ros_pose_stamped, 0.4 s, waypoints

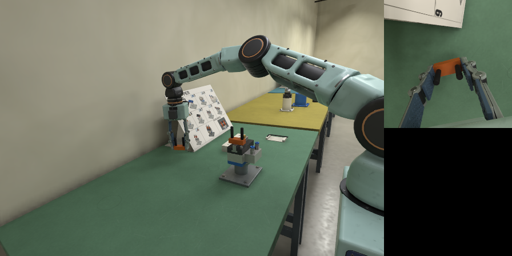R 682 -147 65, 0 0 -100, -93 -37 0, 51. Base. Camera 115 488 400, 58 -76 -30, -80 -59 -8
pose: {position: {x: 0.6822, y: -0.1471, z: 0.0651}, orientation: {x: 0.827, y: -0.562, z: -0.001, w: 0.000}}
gripper: {position: 0.0508}
base: {forward: 0.0000, left: 0.0000, turn_left: 0.000}

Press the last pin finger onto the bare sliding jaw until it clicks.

pose: {position: {x: 0.5523, y: -0.1559, z: 0.1545}, orientation: {x: 0.767, y: -0.642, z: 0.001, w: -0.001}}
gripper: {position: 0.0415}
base: {forward: 0.0001, left: 0.0000, turn_left: 0.000}
